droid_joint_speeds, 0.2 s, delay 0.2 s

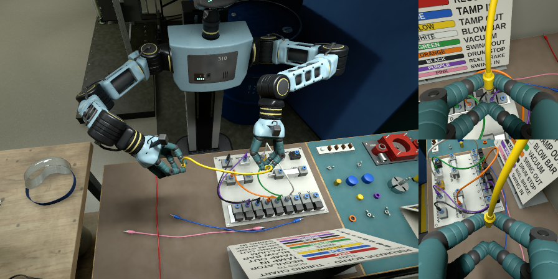R joints 85 49 -55 81 112 -86 51, 559 -176 1162, 19 68 -71, 96 -27 -1, 5, tips 19 -9 130, 19 12 131, -19 5 130, -19 -5 130. L joints 116 35 -94 99 -103 72 -33, 588 75 1164, 67 -15 -73, -21 -98 0, 6, tips 19 11 130, 19 -11 131, -19 -5 130, -19 5 130. Torso joints 684. Base. Camera 906 -157 1786, -56 11 -82, 16 99 3

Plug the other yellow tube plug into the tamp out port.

[0.00, -0.01, 0.00, -0.02, 0.00, 0.00, -0.01, 1.00, 0.000, 0.000, 0.000, 0.000, 0.000, 0.000, 0.000, 0.000, 0.000, 0.000, 0.000, 0.000, 0.00, 0.00, 0.00, -0.01, 0.00, 0.00, -0.01, 1.00, 0.000, 0.000, 0.000, 0.000, 0.000, 0.000, 0.000, 0.000, 0.000, 0.000, 0.000, 0.000, 0.000, -0.034, 0.255, 0.00]
